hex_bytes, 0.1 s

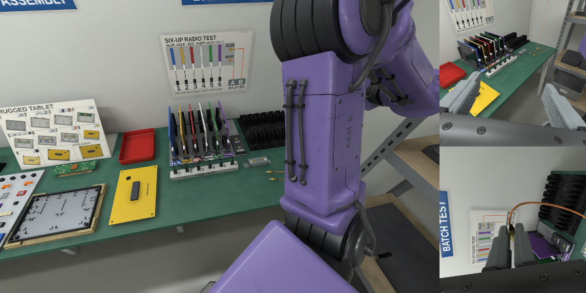R 365 271 508, -16 39 90, 39 87 -31, 11. L -384 347 21, 62 29 73, 72 18 -67, 94. Base. Head -42 47. Camera 1534, 0 73 68, 100 0 0

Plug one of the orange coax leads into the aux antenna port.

8787B785D7EC86971AFFC800800800800800800000800800800800800
